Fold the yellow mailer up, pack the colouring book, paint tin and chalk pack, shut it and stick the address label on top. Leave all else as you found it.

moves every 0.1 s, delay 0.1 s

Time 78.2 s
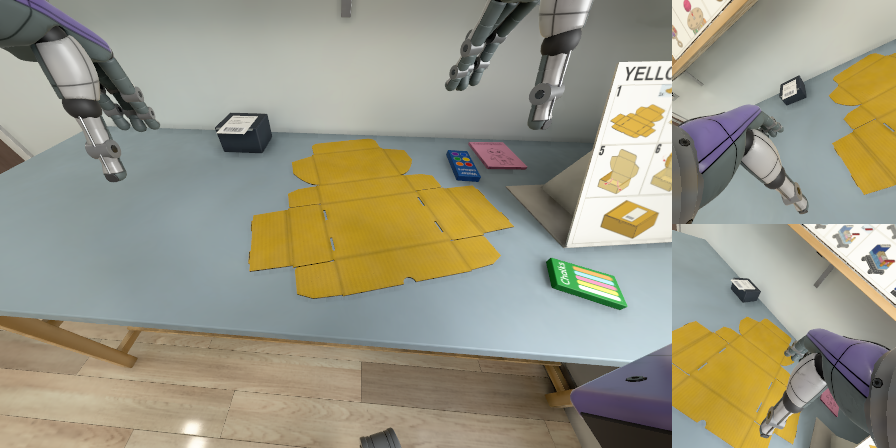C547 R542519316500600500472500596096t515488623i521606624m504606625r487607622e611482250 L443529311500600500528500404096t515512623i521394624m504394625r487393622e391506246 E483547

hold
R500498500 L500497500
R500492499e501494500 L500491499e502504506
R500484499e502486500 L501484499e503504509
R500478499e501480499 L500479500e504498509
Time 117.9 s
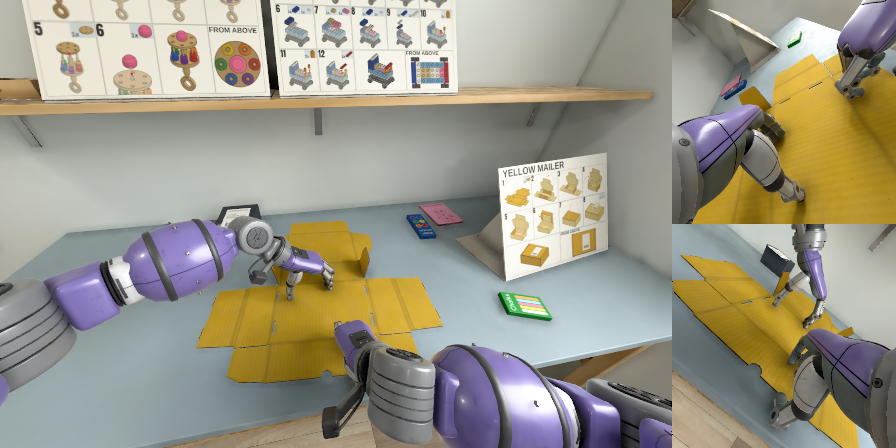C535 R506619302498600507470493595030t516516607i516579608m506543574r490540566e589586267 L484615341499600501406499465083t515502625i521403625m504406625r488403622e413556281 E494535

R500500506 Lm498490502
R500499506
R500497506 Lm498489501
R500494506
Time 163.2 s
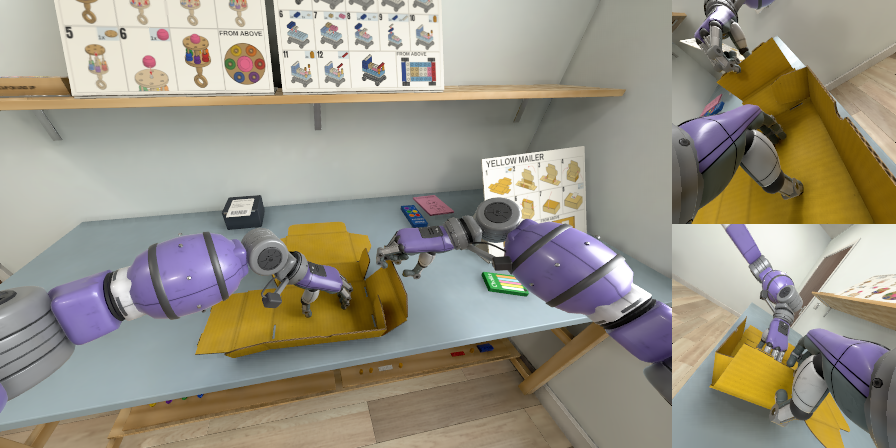C535 R533593336459591503409459505024t516520606i516574607m506544574r490540566e603568271 L495615329500600502404501471070t516495624i521412625m504410625r488411622e413558279 E494535

R533505505499500501500
R532504505 Lm501498502
R531503505 Lt499496501
R519502503
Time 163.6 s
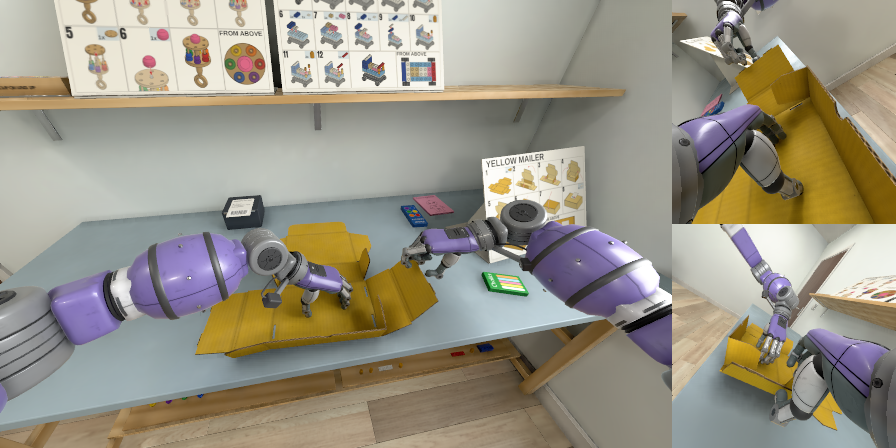C535 R547594338457590502410457505024t516519606i516574607m506544575r490540566e605567269 L495615329500600502404501471070t516495624i521412625m504410625r488411622e413558279 E494535

Lm501499503
Lt498496500m501499502
R500501502
Lt499497500i500502501m500500501
R499499502500500499500 Lt499493500i500505501m500503500
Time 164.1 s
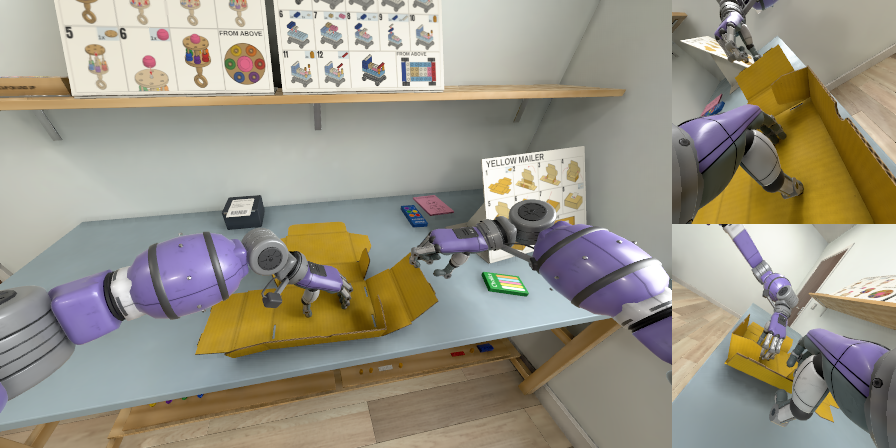C535 R550595338457590502410457505024t516519606i516574607m506544575r490540566e606566268 L495615329500600502404501471069t516495625i521412625m504411625r488411622e413558279 E494535

R495488507500501496500t500502500i500498500m500500499r500500499e500491507 Lt499494500i500504500
R489478514499502493500e496486515 Li500503500
R482483522499503489500i500498500e487487524
R475493528499503485500t501506498i501494498m500500497r500500498 Lt500495500i500502500
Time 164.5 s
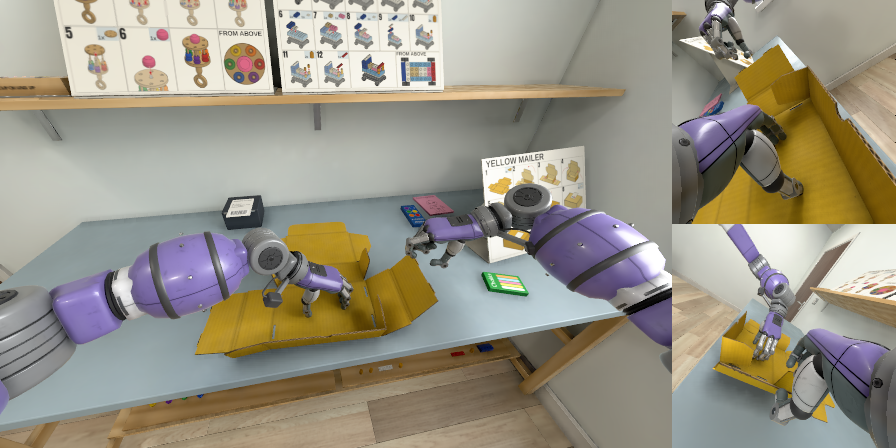C535 R547589342465593502407464507022t516521606i517572607m506544574r490540566e605563272 L495615329500600501404500471069t516496624i521413625m503411625r488411622e413558280 E494535

R469501531499503484500t501503500i500498500m500500501r500500501 Lt500496500i500501500m501502500
R466505531499502484500t500503500i500497500m500499500r500501500 Lt500497500
R462509529499501486500t500499501i500500502m500500502r500500501
R459514526499499488500i500499500 Li500500501m500501501
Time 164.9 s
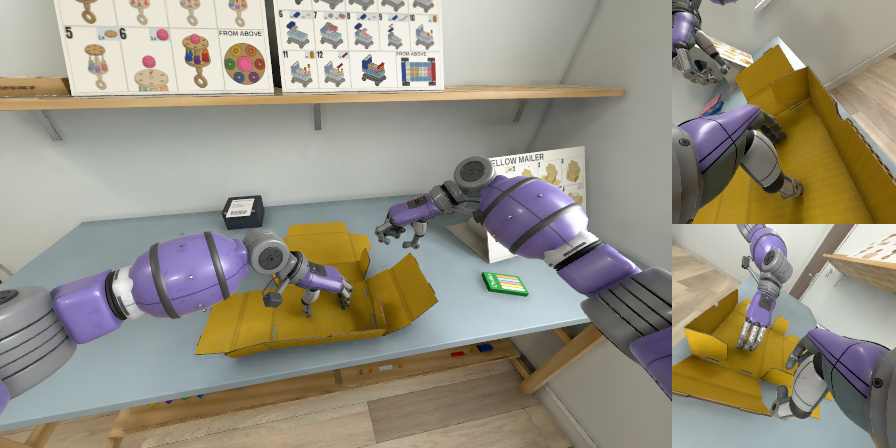C535 R534589355487599501401487511016t517525606i517569607m506543573r490541565e592559286 L495615329500600501404500471069t516496624i521413625m504411624r488411622e413558280 E494535

R461522522500498491500t501504499i501495499m500500498r500500498 Lt500498501
R467527518500497494500t500501500i500499500m500499500r500500501
R481520510500498496500i500501501m500500501r500500501 Lt499499500
R493508504 Lt500496500i500501500m501502500
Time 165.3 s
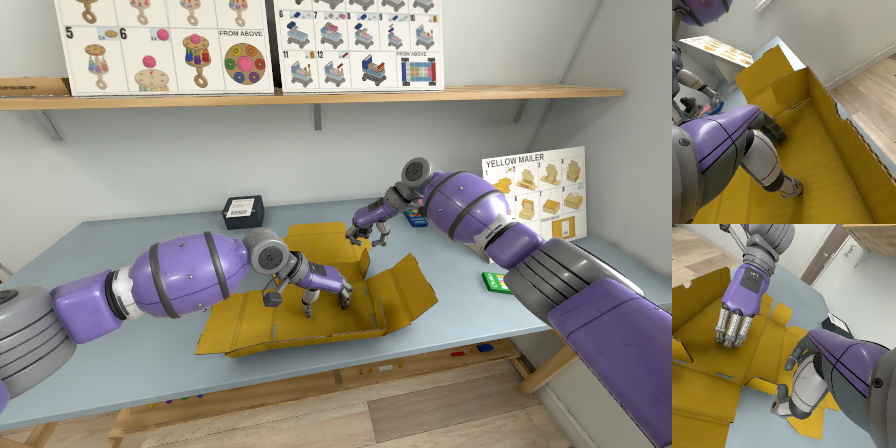C535 R519598363499600499400499508013t517526606i517567607m506543573r490540566e572556297 L495615329500600501404500471068t516495625i521413626m503411625r488411622e413558280 E494535

Lt500492500i500504500m501503500
Lt500491500
R500504501i500499500 Lt500493500i500503500
R500513501t501501500 Lt500495500i500502500
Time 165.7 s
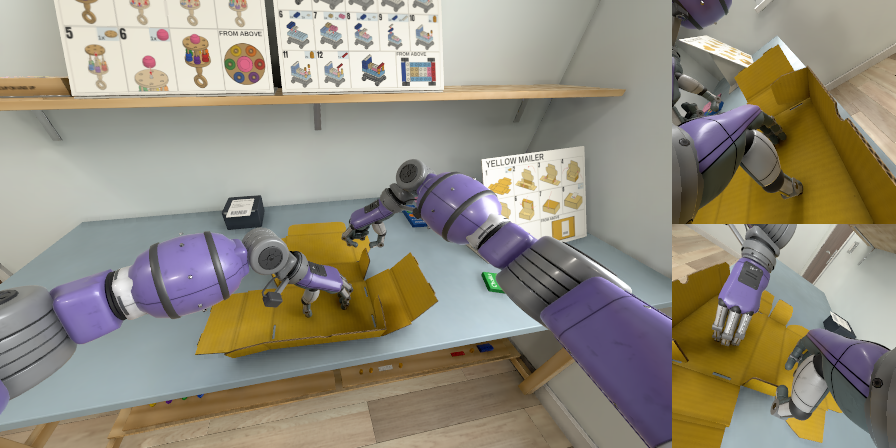C535 R518599364500600500400500508016t517525606i517568608m506544574r490540566e570556298 L495615329500600501404500471068t515495624i521413625m504411625r488411622e413558280 E494535

R500521501t501503500i500497500 Lt500496500m500502500
R500522500t500502499i500498499 Lt500497500i500501500
R500517500t500506498i501494497m500500498r500500498 Lt500498500
R500509501t500503500i500497500m501500500r499500500 Lm500501501
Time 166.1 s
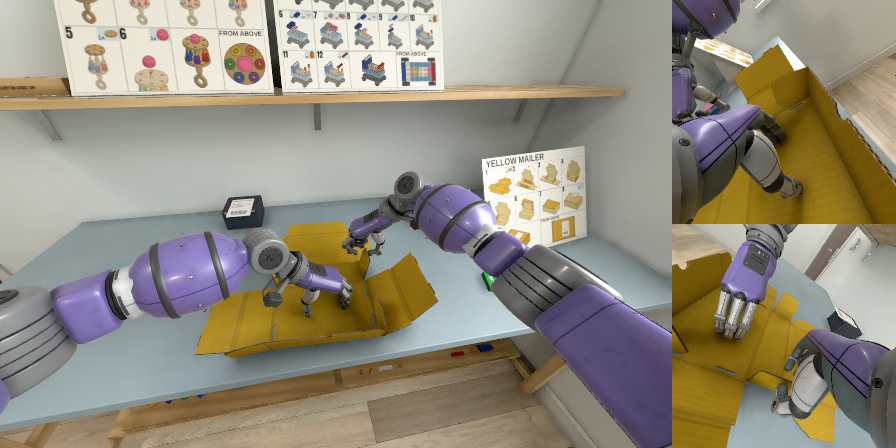C535 R518607363500600500400500508012t517528606i518566607m506544574r490540566e569559297 L495615329500600501404500471068t515495624i521413625m504412624r488411622e413558280 E494535

R500503501500501500500t500501500i500498500m501500500r499500500 Li500500501
Rt501506498i501494498m500500498r500500499
Rt500502501i500496501m499500501r501500501 Lt500499500
Rm499500501
